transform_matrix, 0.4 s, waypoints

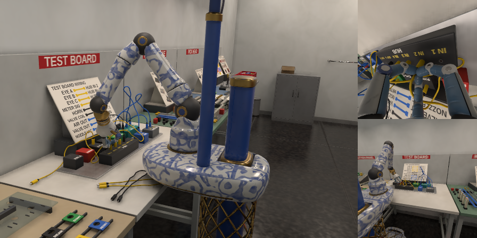R 444 -23 89, 7 -50 -86, 80 54 -25, 2, tips 0 -9 133, 6 3 129, -8 8 135. Base. Camera -313 1241 597, 30 -92 -25, -94 -32 5
matrix: -0.595 0.801 0.069 0.444 0.675 0.545 -0.497 -0.023 -0.435 -0.249 -0.865 0.089; gripper: 0.002; thumb: 0.000 -0.009 0.133; index: 0.006 0.003 0.129; middle: -0.008 0.008 0.135
base: 0.000 0.000 0.000

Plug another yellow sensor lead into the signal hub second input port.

matrix: -0.597 0.799 0.065 0.443 0.676 0.545 -0.496 -0.022 -0.432 -0.252 -0.866 0.087; gripper: 0.025; thumb: 0.000 -0.020 0.133; index: 0.016 0.009 0.133; middle: -0.021 0.011 0.131
